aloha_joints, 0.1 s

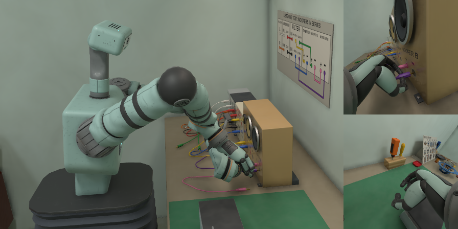R joints 128 58 -122 128 -141 87 -33, 492 -179 995, 39 25 -89, 45 -89 -6, 12, tips 14 23 90, 14 56 92, 5 37 62. L joints 91 10 -107 69 104 -139 -121, 563 80 844, 65 24 -72, 4 -96 -29, 3, tips 13 -27 90, 15 -46 92, 5 -37 52. Torso joints 229. Base. Camera 288 -1239 1562, -1 94 -33, 100 -2 -9
[1.588, 0.179, -1.861, 1.210, 1.810, -2.434, -2.103, 0.03, 0.013, -0.027, 0.090, 0.015, -0.046, 0.092, 0.005, -0.037, 0.052, 2.237, 1.012, -2.124, 2.234, -2.463, 1.519, -0.571, 0.14, 0.014, 0.023, 0.090, 0.014, 0.056, 0.092, 0.005, 0.037, 0.062, 0.229, 0.000, 0.000, 0.000]

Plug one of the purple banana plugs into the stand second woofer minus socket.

[1.581, 0.172, -1.853, 1.182, 1.792, -2.426, -2.126, 0.00, 0.016, -0.035, 0.087, 0.017, -0.038, 0.087, 0.005, -0.038, 0.052, 2.235, 1.012, -2.123, 2.231, -2.463, 1.517, -0.572, 0.15, 0.014, 0.022, 0.090, 0.014, 0.057, 0.092, 0.005, 0.037, 0.062, 0.229, 0.000, 0.000, 0.000]
